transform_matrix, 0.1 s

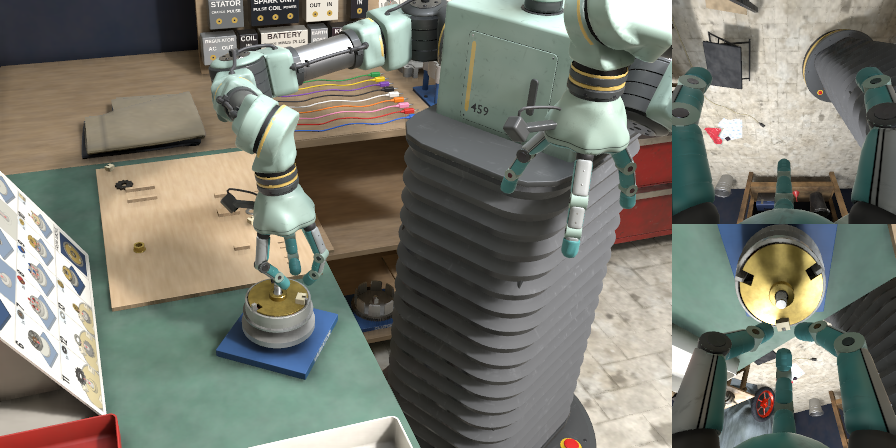R 522 -72 918, -7 15 -99, -98 17 9, 25, tips 0 -21 147, 18 10 147, -17 10 147. L 401 273 1133, 0 0 -100, 0 -100 0, 142, tips 0 82 147, 71 -41 147, -71 -41 147. Base. Camera 1159 589 1601, -62 -57 -54, -68 73 2
right matrix: -0.185 -0.980 -0.065 0.522 -0.973 0.174 0.150 -0.072 -0.136 0.091 -0.987 0.918; gripper: 0.025; thumb: 0.000 -0.021 0.147; index: 0.018 0.010 0.147; middle: -0.017 0.010 0.147
left matrix: 1.000 0.001 -0.002 0.401 0.001 -1.000 -0.001 0.273 -0.002 0.001 -1.000 1.133; gripper: 0.142; thumb: 0.000 0.082 0.147; index: 0.071 -0.041 0.147; middle: -0.071 -0.041 0.147
base: 0.000 0.000 0.000

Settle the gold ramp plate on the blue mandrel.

right matrix: -0.536 -0.844 -0.034 0.527 -0.842 0.532 0.090 -0.083 -0.058 0.076 -0.995 0.920; gripper: 0.038; thumb: 0.000 -0.028 0.147; index: 0.024 0.013 0.147; middle: -0.024 0.014 0.147
left matrix: 1.000 0.001 -0.001 0.401 0.001 -1.000 0.000 0.273 -0.001 0.000 -1.000 1.133
